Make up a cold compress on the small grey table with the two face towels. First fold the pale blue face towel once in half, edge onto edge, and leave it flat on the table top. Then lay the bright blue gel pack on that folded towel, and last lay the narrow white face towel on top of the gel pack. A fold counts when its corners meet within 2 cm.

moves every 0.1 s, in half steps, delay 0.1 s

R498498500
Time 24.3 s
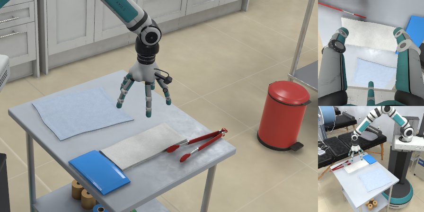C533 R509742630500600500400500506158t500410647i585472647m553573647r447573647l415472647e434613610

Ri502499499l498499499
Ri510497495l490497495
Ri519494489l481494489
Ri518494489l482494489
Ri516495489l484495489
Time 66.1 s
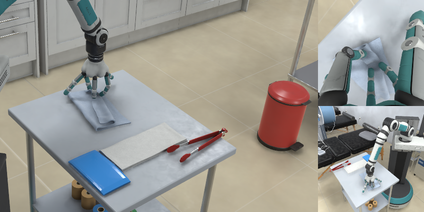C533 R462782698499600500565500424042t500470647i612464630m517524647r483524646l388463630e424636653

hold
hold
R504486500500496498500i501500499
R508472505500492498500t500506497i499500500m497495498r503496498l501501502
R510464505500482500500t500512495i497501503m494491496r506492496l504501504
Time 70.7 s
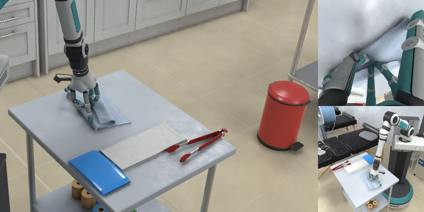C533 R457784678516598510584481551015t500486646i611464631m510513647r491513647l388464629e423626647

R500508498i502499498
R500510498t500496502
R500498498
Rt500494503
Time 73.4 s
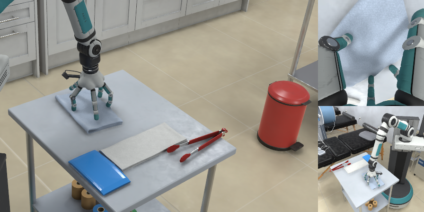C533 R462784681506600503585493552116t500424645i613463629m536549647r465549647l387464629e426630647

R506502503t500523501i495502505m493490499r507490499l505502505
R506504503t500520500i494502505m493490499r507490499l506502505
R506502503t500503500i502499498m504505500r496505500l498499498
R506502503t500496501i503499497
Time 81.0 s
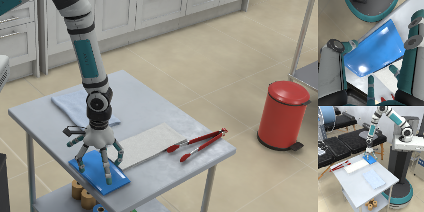C533 R476776584501600500576499565105t500439646i613464629m536549646r464549646l387463629e440618587

hold
hold
R498500504
hold
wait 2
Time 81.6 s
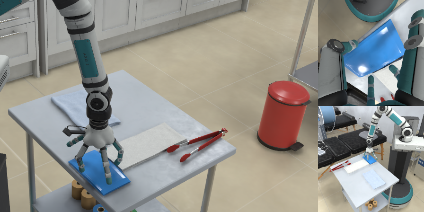C533 R476777585501600500576499565105t500439646i613464629m536549646r464549646l387463629e440618587

R496508498504500496500
R495520493507500493500
R495526491
R496524496
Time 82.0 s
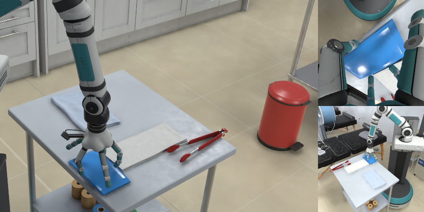C533 R475780583504600503576495565105t500439646i613464629m536549646r464549646l387463629e442621585

R498520500
R498516502
R498512502
R498510502
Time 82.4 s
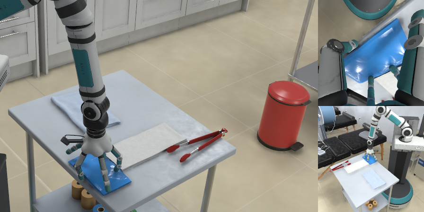C533 R476783583505600503576494565106t500439646i613464629m536550646r464550646l387463629e444623585

R496508500
Rm499499501r501499501
hold
R494506501
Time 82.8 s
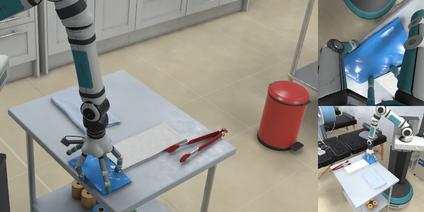C533 R476784583505600504576494565107t500439646i613464629m536550646r464550646l387463629e444624585

Rt500502500m498498500r502498500
Rt500505500m497496500r503496500
hold
Rt500505500m497495500r503495500
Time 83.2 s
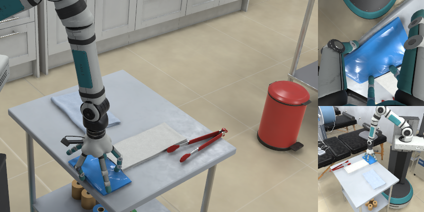C533 R476784583505600504576493565101t500443646i613464629m535548646r465549646l387463629e444624585

Rt500505500
Rt500505500m497495500r503495500
Rt500505500
Rt500505500m497496501r503495501
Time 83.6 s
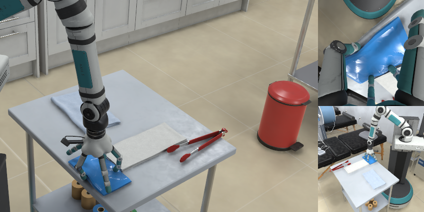C533 R476784583506600504576493565094t500448647i613464629m533546646r467546646l387463629e444624585

Rt500505500m497496501
Rt500505500r502496501
Rt500505500m497496501r502496501
Rt500505500m498496500r502496500
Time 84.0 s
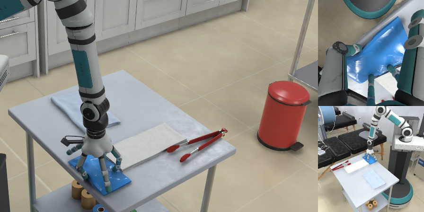C533 R476784583506600504576493565087t500453647i613464629m531544646r468544646l387463629e444624585

Rt500505500m498496500r502496500
Rt500505500m498496500r502496500
Rt500506499r502496500
Rt500506500m498496501
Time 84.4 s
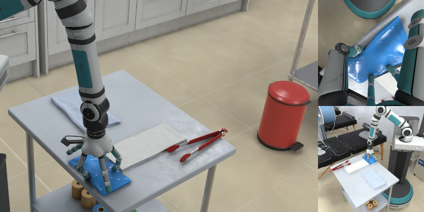C533 R476784583506600504576493565082t500457647i613464629m530542646r469543646l387463629e444624585

Rt500506500m498496501
Rt500505500r502496501
Rt500506499m497496500
Rt500507499m497496500r502496500
